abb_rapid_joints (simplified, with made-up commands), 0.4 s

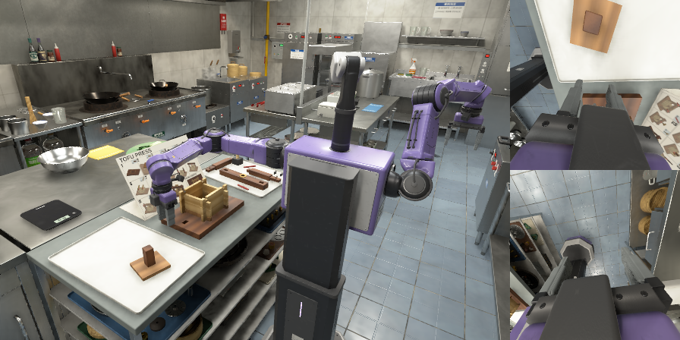R joints 153 -7 -29 76 49 -100 5, 528 -363 378, 0 0 -100, 0 -100 0, 94. L joints 92 88 -93 102 126 -112 15, -282 509 151, 1 -1 -100, 20 98 0, 46. Torso joints 757. Base. Camera -963 -268 805, 78 46 -42, 52 -86 2
T_ROB_R: MoveAbsJ [153.4,-7.1,-28.8,76.4,49.2,-99.9,4.7], v10, fine, tool0;
T_ROB_R: g_MoveTo 94.0;
T_ROB_L: MoveAbsJ [91.8,88.1,-92.9,101.6,125.7,-111.8,15.3], v10, fine, tool0;
T_ROB_L: g_MoveTo 46.0;
Set_torso [757.0];
Set_base [0.0,0.0,0.0];

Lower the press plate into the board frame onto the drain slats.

T_ROB_R: MoveAbsJ [153.3,-7.2,-28.9,76.4,49.2,-99.8,4.7], v10, fine, tool0;
T_ROB_L: MoveAbsJ [92.4,104.7,-90.7,82.5,124.4,-106.9,12.2], v300, fine, tool0;
Set_base [0.1,0.0,0.0];
